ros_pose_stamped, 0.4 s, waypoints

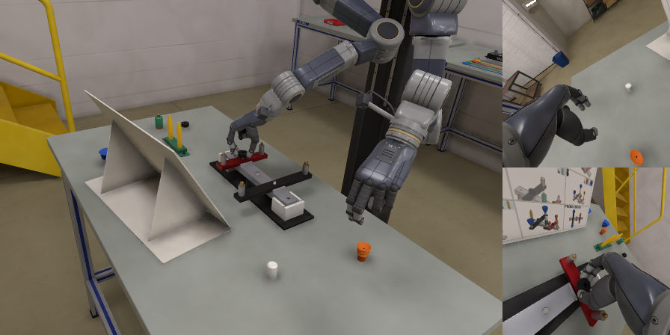R 383 -81 84, 0 0 -100, 55 -83 0, 21, tips 14 28 124, 24 64 125, 6 64 125, -10 43 56, -22 42 50. L 421 399 195, 0 0 -100, -97 -24 0, 44, tips 15 -17 124, 23 -76 126, 6 -76 125, -10 -40 66, -21 -39 59. Base. Camera 962 792 635, -50 -71 -50, -83 55 5
right_pose: {position: {x: 0.3826, y: -0.0806, z: 0.0836}, orientation: {x: -0.957, y: -0.290, z: 0.001, w: 0.001}}
right_gripper: {position: 0.0210}
right_thumb: {thumb_x: 0.0137, thumb_y: 0.0281, thumb_z: 0.1238}
right_index: {index_x: 0.0236, index_y: 0.0639, index_z: 0.1249}
right_middle: {middle_x: 0.0055, middle_y: 0.0644, middle_z: 0.1245}
right_ring: {ring_x: -0.0098, ring_y: 0.0425, ring_z: 0.0557}
right_little: {little_x: -0.0220, little_y: 0.0420, little_z: 0.0504}
left_pose: {position: {x: 0.4207, y: 0.3988, z: 0.1949}, orientation: {x: 0.788, y: -0.616, z: 0.001, w: 0.001}}
left_gripper: {position: 0.0440}
left_thumb: {thumb_x: 0.0154, thumb_y: -0.0172, thumb_z: 0.1245}
left_index: {index_x: 0.0234, index_y: -0.0764, index_z: 0.1259}
left_middle: {middle_x: 0.0058, middle_y: -0.0760, middle_z: 0.1250}
left_ring: {ring_x: -0.0100, ring_y: -0.0399, ring_z: 0.0658}
left_little: {little_x: -0.0211, little_y: -0.0390, little_z: 0.0592}
base: {forward: 0.0000, left: 0.0000, turn_left: 0.000}

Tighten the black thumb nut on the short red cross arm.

right_pose: {position: {x: 0.3828, y: -0.0824, z: 0.0830}, orientation: {x: -0.996, y: 0.089, z: 0.000, w: 0.001}}
right_gripper: {position: 0.0064}
right_thumb: {thumb_x: 0.0169, thumb_y: 0.0480, thumb_z: 0.1179}
right_index: {index_x: 0.0225, index_y: 0.0562, index_z: 0.1224}
right_middle: {middle_x: 0.0056, middle_y: 0.0564, middle_z: 0.1211}
right_ring: {ring_x: -0.0102, ring_y: 0.0420, ring_z: 0.0563}
right_little: {little_x: -0.0216, little_y: 0.0421, little_z: 0.0503}
left_pose: {position: {x: 0.4216, y: 0.3986, z: 0.1947}, orientation: {x: 0.788, y: -0.616, z: 0.001, w: 0.001}}
left_gripper: {position: 0.0446}
left_thumb: {thumb_x: 0.0155, thumb_y: -0.0178, thumb_z: 0.1244}
left_index: {index_x: 0.0239, index_y: -0.0768, index_z: 0.1259}
left_middle: {middle_x: 0.0058, middle_y: -0.0768, middle_z: 0.1250}
left_ring: {ring_x: -0.0100, ring_y: -0.0400, ring_z: 0.0660}
left_little: {little_x: -0.0211, little_y: -0.0389, little_z: 0.0585}
